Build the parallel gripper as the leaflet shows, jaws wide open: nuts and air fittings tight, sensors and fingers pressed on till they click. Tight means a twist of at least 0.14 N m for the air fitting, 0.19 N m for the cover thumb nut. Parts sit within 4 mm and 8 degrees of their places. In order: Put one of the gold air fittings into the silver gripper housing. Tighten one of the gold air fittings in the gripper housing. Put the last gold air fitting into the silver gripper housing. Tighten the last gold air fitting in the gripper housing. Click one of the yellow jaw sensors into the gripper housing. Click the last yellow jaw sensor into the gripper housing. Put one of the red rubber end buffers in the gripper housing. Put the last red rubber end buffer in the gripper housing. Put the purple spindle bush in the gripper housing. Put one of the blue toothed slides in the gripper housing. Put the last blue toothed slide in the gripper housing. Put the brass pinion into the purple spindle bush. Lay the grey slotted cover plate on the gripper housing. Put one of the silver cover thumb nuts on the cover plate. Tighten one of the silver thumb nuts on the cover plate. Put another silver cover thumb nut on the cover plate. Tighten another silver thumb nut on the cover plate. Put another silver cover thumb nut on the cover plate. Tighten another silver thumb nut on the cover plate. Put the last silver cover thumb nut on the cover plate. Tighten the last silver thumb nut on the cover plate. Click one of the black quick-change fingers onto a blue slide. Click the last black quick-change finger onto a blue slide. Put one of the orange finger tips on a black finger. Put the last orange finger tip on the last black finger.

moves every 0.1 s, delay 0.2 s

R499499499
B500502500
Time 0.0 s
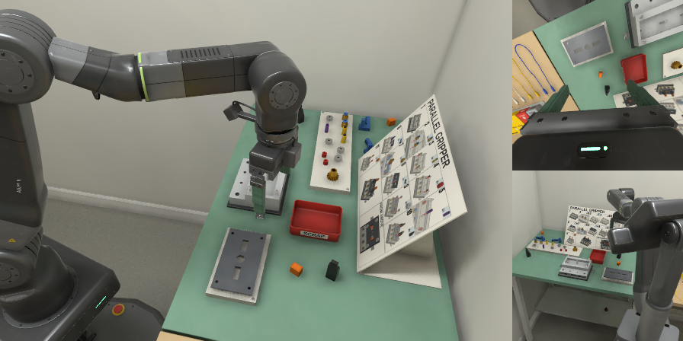C543 R506628374500600500545500589110e415554368

B499507500
B498515500
B497523500
R499500502 B497530500
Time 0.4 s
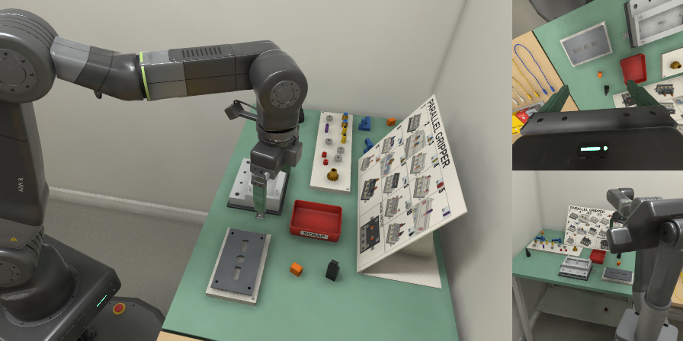C543 R507628375500600500545500589110e415554369

B496537500
B495543500
B495549500
B494554500
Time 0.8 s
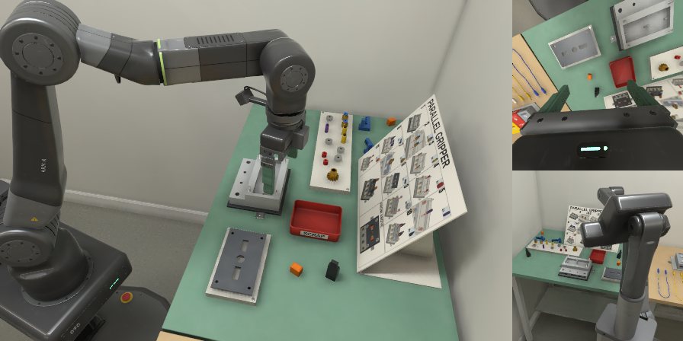C543 R511628389500600500545500589110e419554381

B494559500
B493563501
R499499500 B493566501
B492568500
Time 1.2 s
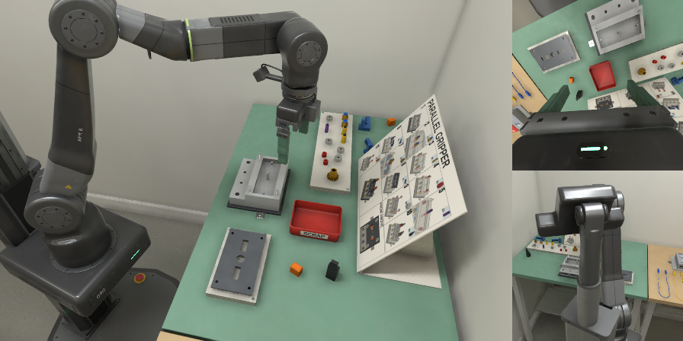C543 R520628412500600500545500589110e428554403

B492570500
B492571500
B492571500
B492571500
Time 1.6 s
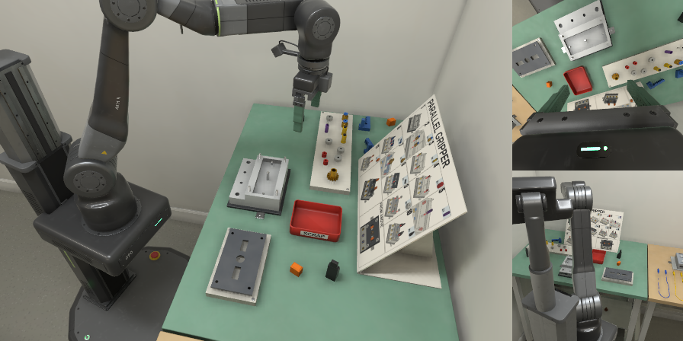C543 R530628441500600500545500589110e438554431

B493569500
B493567500
B493563500
B493560500
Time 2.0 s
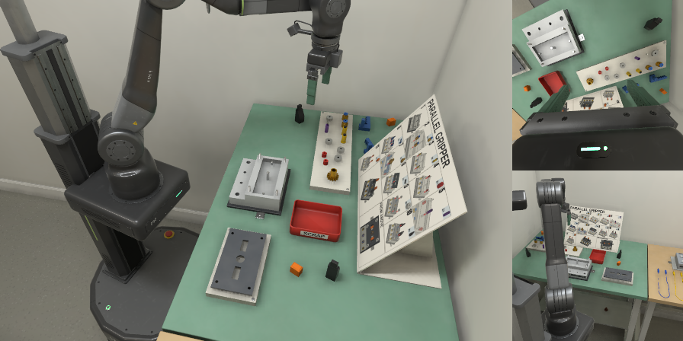C543 R541628470500600500545500589110e449554460

B494555501
B495550501
B495544500
B496538500
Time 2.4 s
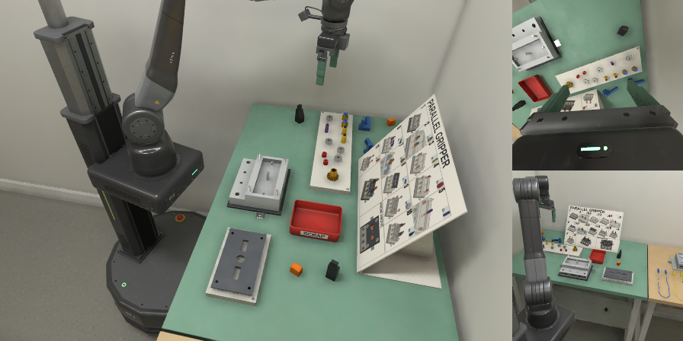C543 R550628494500600500545500590110e458554485

B497531500
B497524500
B498517500
B499509500
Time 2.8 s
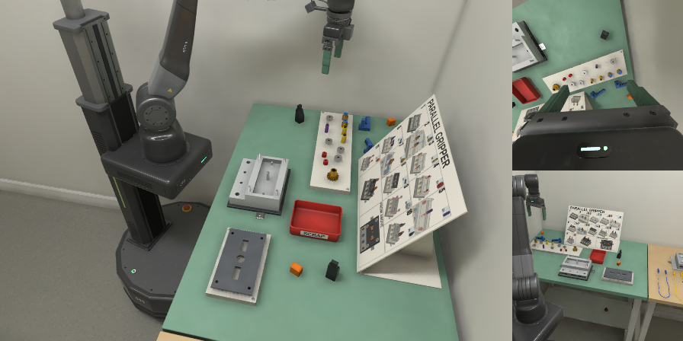C543 R555628508500600500545500590110e463554501

hold
hold
hold
hold
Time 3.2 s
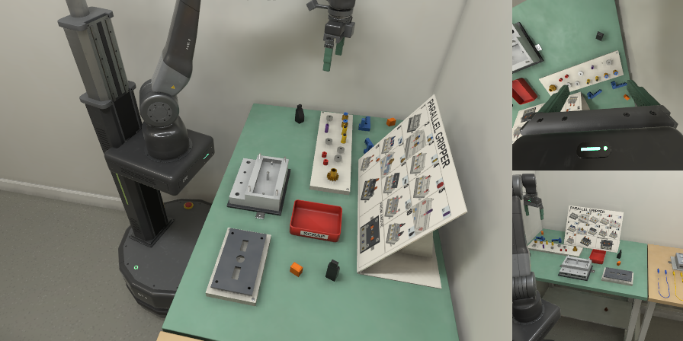C543 R556628511500600500545500590110e465554505

R507506500500496500460
R515514498500491500460
R524526499500483500460
R529536501500476500500
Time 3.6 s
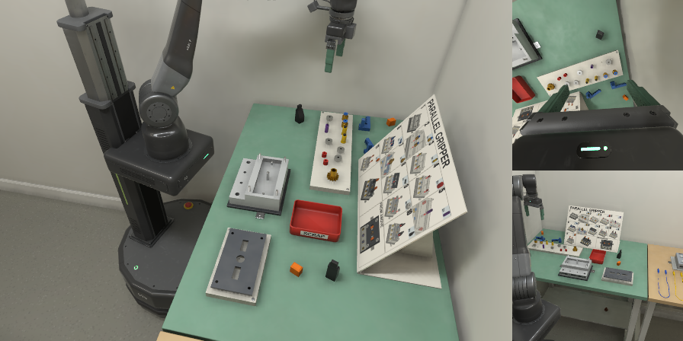C543 R559630511500600500541500591110e467555506

R529542501500471499500
R524544500500469499460
R516545499500469499470
R511548499500469499500
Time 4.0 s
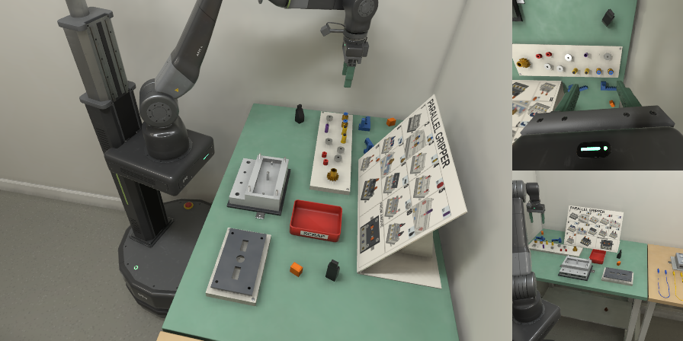C543 R571646512500600500504500600060e480563508

R505550499500470499500
R502550500500473500500
R500540500500480500500
R499529500500488499500
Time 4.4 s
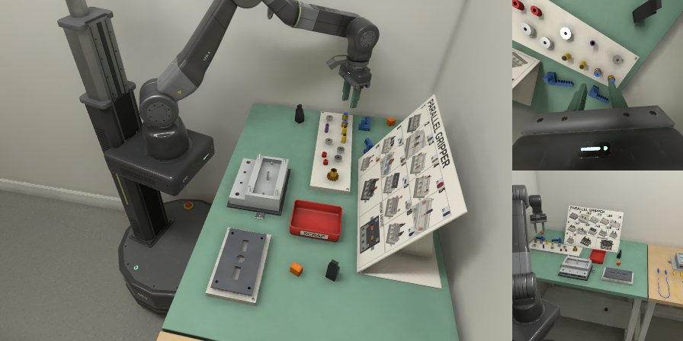C543 R576668511500600500460500591040e490571509

R498516499500495499500
R498507499
hold
R499500500
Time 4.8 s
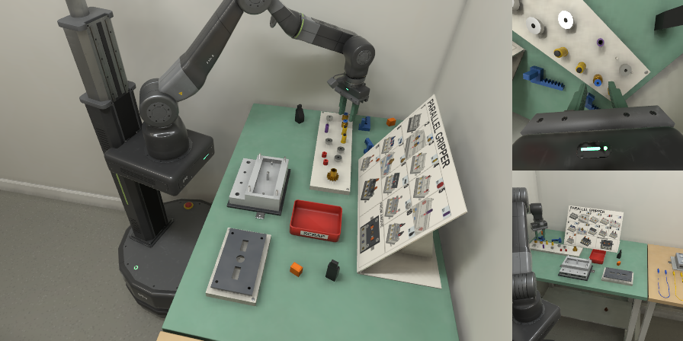C543 R576679511500600500446500584040e494575511

hold
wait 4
R497498499
hold
R498498499
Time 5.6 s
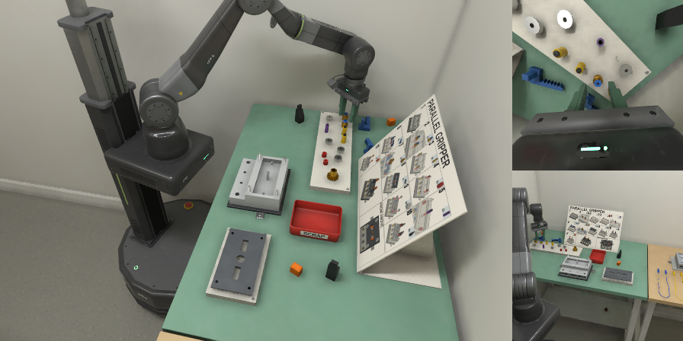C543 R576679512500600499446501584040e495575511

hold
hold
R499509500
R499518500501500500500
R500520500
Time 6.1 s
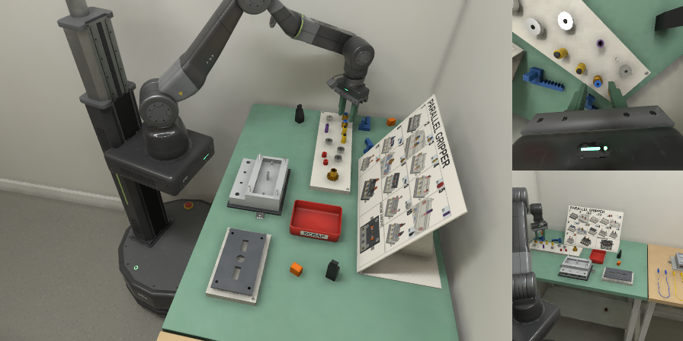C543 R575679511500600500446501584040e494575510

R499515500
R499508500
hold
R499499499
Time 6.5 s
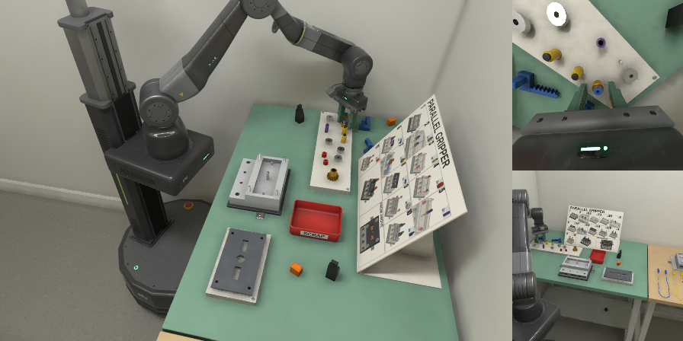C543 R576687512500600500446500584040e497578511

R499499499500500500460
hold
hold
hold
hold
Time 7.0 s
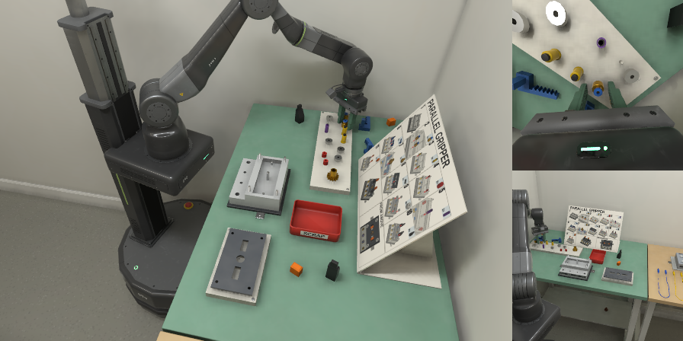C543 R576688511500600500446500584027e498578511

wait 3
R498492500
R497483499500499500500
R493471495500494500500
R485463489500488500500
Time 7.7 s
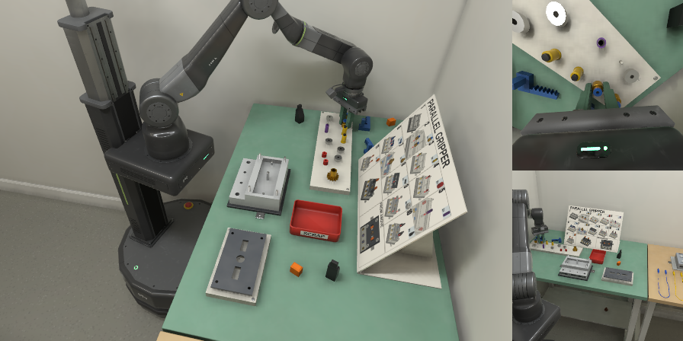C543 R576687511500600500446500584020e497578511

R470465479500482500500
R457473470500477500500
R450483465500474500500
R449489463500472500500
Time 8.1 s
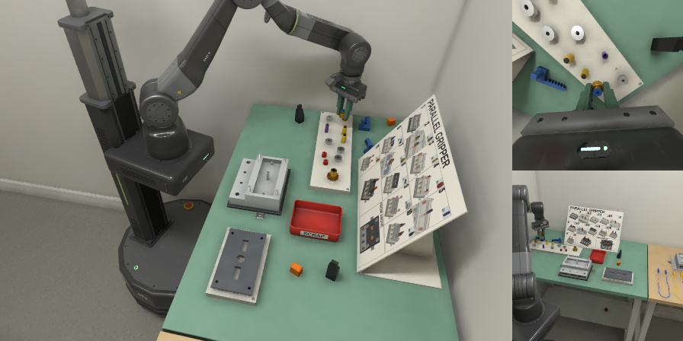C543 R569673507500600500433500574020e488569507

R449492463499470500500
R448492463499469500500
R448492463500468501500
R449492462500467501500
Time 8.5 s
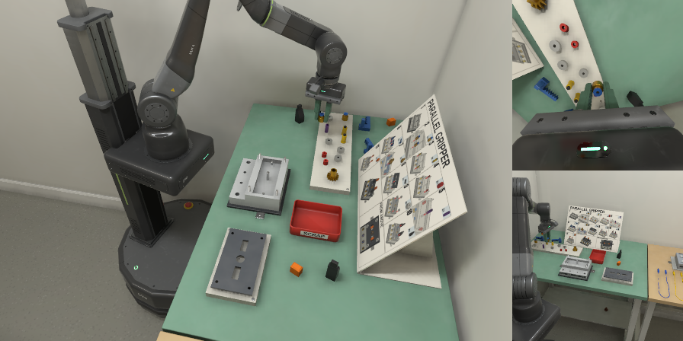C543 R548668491501600500408500540020e471557499

R450492462499467500500
R449492463499467500500
R448493464499468500500
R448494464500469501500
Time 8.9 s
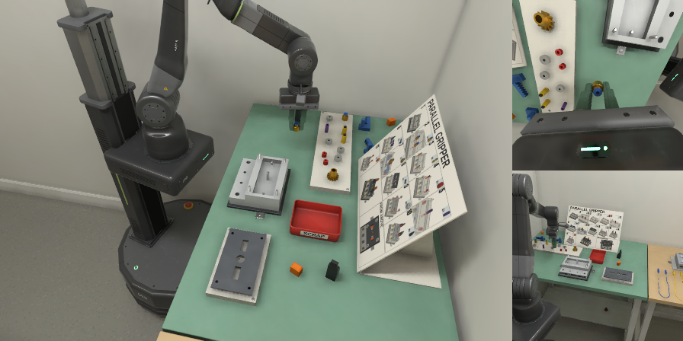C543 R526665475500600501400501492020e454550493

R448497463500471501500
R450504463499472500500
R458519468499475500500
R468533475499479501500
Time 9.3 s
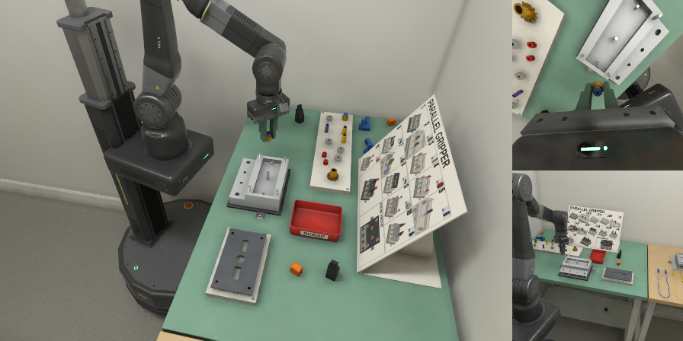C543 R503663459500600501415501448020e438546490

R482536485499485501500
R493530493499490500500
R499519498
R499508500500499500500
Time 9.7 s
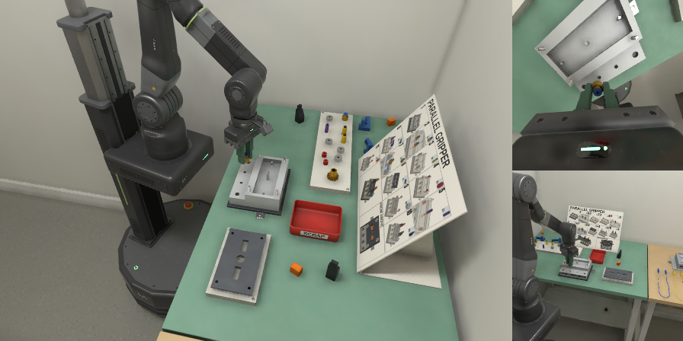C543 R489674448500600501435500424020e441546486

R500502501
R500501501
R500501500
hold
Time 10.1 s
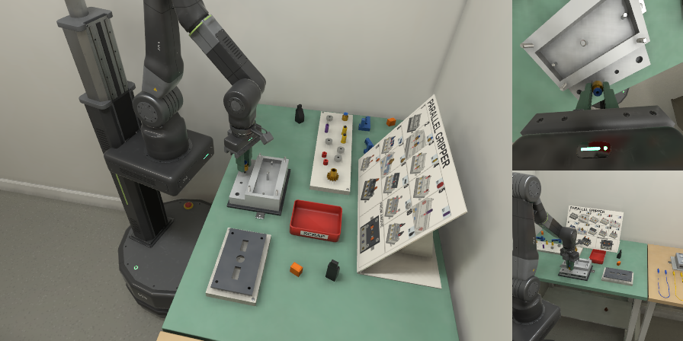C543 R489679448500600500438500421020e445548484

hold
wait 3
R501500501
hold
hold
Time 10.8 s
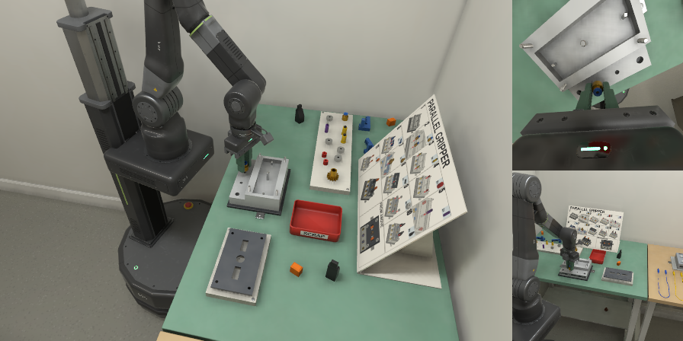C543 R489680448500600500438500421020e445548484

hold
R499501501
R498503501
R498504501
R499505501
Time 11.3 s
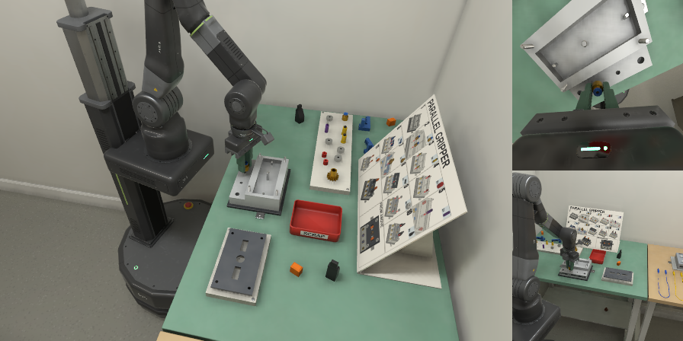C543 R489680448500600500438500421020e446548484

R500505501
R499505500
R499505500
hold
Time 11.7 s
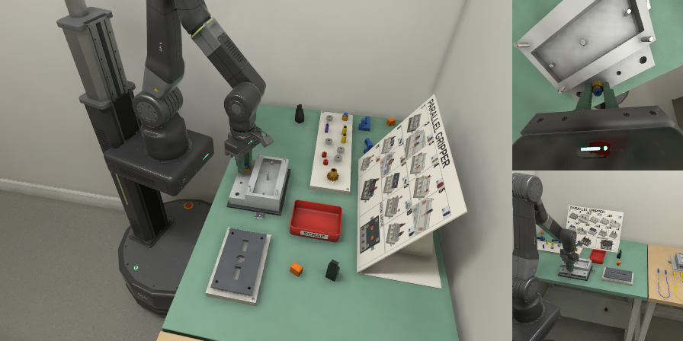C543 R489682448500600500438500421020e448548483

R500500500
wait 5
R500500501500512500500
R500500501500527500500
R500500501500540500500
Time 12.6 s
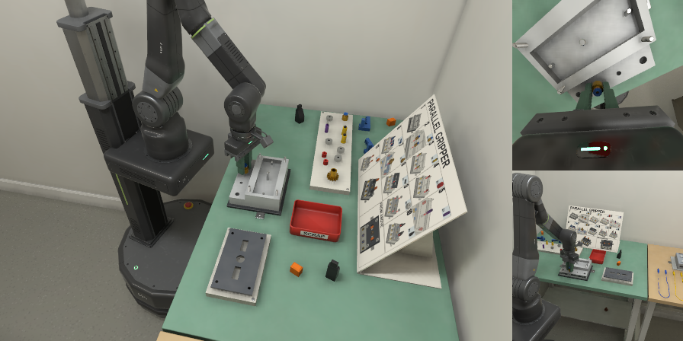C543 R489682448500600500438500421020e448548483

R500500501500549500500
R500501501500554500500
R500501501500555500500
R500501500501555500500
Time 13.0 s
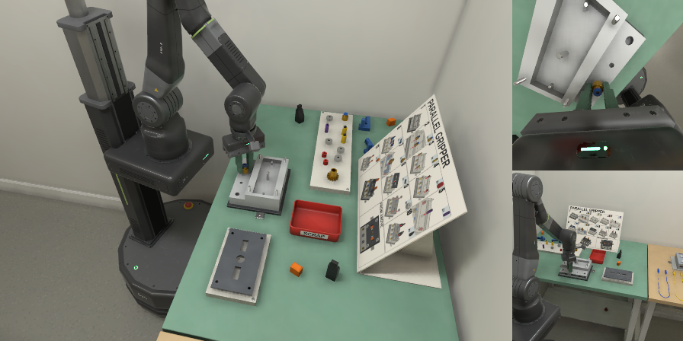C543 R489682448500600500406500466020e448548483

R500501500501554500500
R500501500500554500500
R500501500500555500500
R500501500500555500500
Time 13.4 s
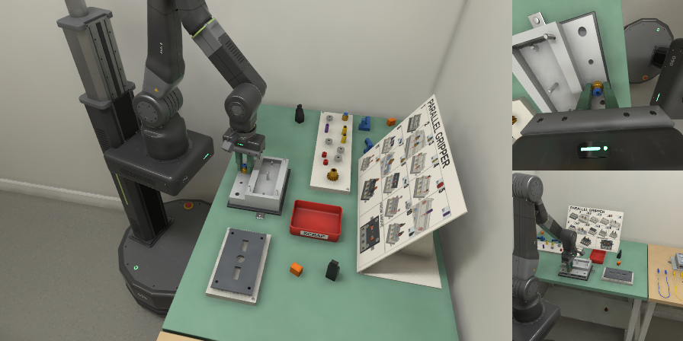C543 R489682448500600501411500546020e448548483

R499501500500555500500
R499501500501554500500
R499501500501554500500
R499501501501555500500
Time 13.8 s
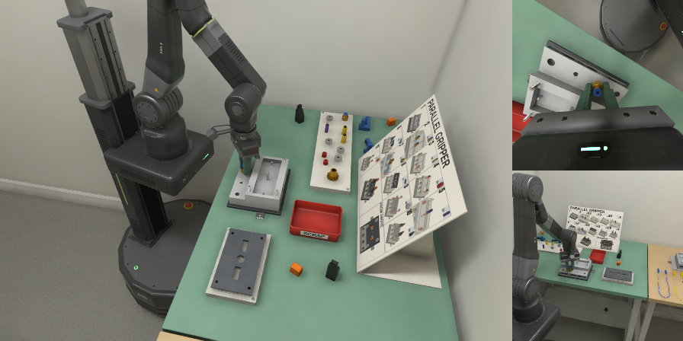C543 R489682448500600500473500596020e448548483

R499501501501555500500
R499501501501555500500
R499501501501555500500
R499501501501555500500
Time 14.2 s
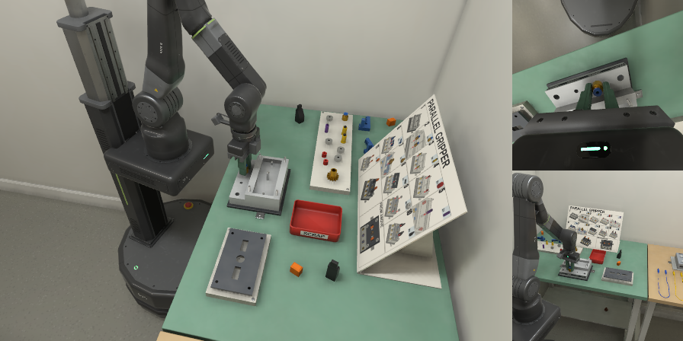C543 R489682448501600500552500585020e448548483

R499501501501554500500
R499501501501554500500
R499501502501555500500
R499501502501555500500
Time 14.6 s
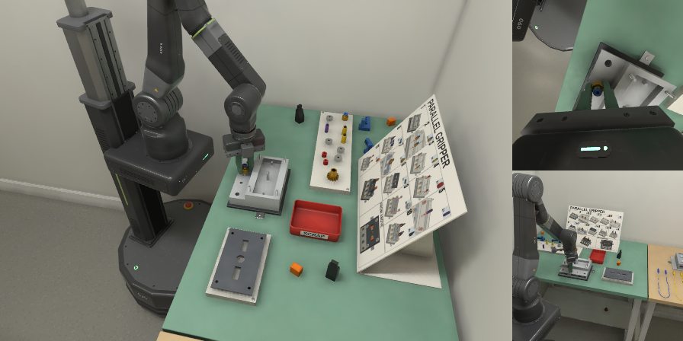C543 R489683447500600500598500520020e448548483

R499501502501555499500
R500500502500555499500
R500500502500554500500
R500501502501554500500
